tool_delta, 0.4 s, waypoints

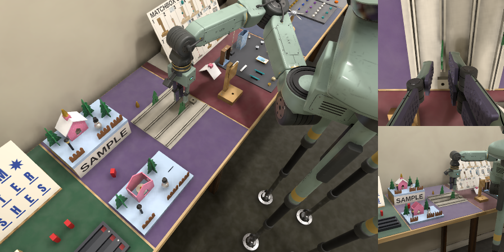R -23 720 645, -1 100 -1, -78 0 62, 20. Base. Camera 827, 0 82 58, 100 0 0

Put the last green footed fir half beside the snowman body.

R499504551500500500500 B500500500
